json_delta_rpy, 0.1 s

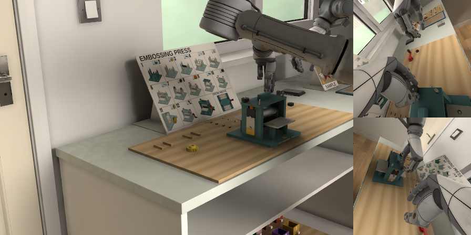R 566 -253 957, 0 0 -100, 50 86 0, 28, tips 15 29 134, 26 73 135, 7 73 135, -11 43 71. L 586 -49 913, -1 1 -100, -51 86 1, 15, tips 16 -34 134, 26 -65 135, 7 -65 134, -11 -46 61. Base. Camera -283 1229 1281, 69 -67 -29, -70 -71 -3

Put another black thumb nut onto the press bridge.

{"right": {"position": {"x": -0.2, "y": -0.4, "z": 0.0}}, "left": {"position": {"x": 0.8, "y": 0.2, "z": -0.1}, "rotation": {"roll": 0.0, "pitch": 0.0, "yaw": -8.4}, "grip": 0.00, "thumb": {"thumb_x": 0.0, "thumb_y": 0.9, "thumb_z": 1.0}}}
